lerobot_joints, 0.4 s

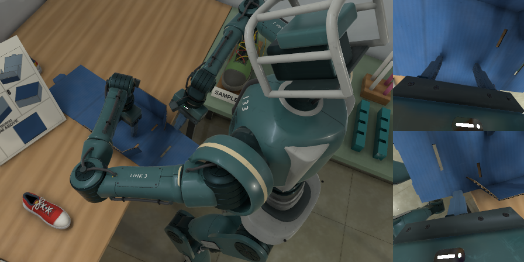R joints 79 26 -104 123 61 -66 11, 326 2 831, 13 26 -96, 99 1 13, 0. L joints 65 32 -79 96 69 -90 -26, 459 121 821, 0 0 -100, -100 -4 0, 73. Torso joints 373. Base. Camera -32 585 1838, 25 -50 -83, -78 -61 13
{"right_j1.pos": 79.3, "right_j2.pos": 25.7, "right_j3.pos": -104.4, "right_j4.pos": 122.7, "right_j5.pos": 60.7, "right_j6.pos": -65.9, "right_j7.pos": 11.5, "right_grip.pos": 0, "left_j1.pos": 65.3, "left_j2.pos": 31.9, "left_j3.pos": -78.7, "left_j4.pos": 95.6, "left_j5.pos": 69.1, "left_j6.pos": -89.7, "left_j7.pos": -26.0, "left_grip.pos": 66, "t1.pos": 373.3, "forward.pos": 0.0, "left.pos": 0.0, "turn_left.pos": 0.0}

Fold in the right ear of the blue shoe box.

{"right_j1.pos": 79.3, "right_j2.pos": 25.7, "right_j3.pos": -104.4, "right_j4.pos": 122.6, "right_j5.pos": 60.7, "right_j6.pos": -65.9, "right_j7.pos": 11.5, "right_grip.pos": 0, "left_j1.pos": 67.6, "left_j2.pos": 27.6, "left_j3.pos": -77.4, "left_j4.pos": 81.8, "left_j5.pos": 70.3, "left_j6.pos": -89.0, "left_j7.pos": -34.7, "left_grip.pos": 75, "t1.pos": 373.5, "forward.pos": 0.1, "left.pos": -0.1, "turn_left.pos": 0.0}
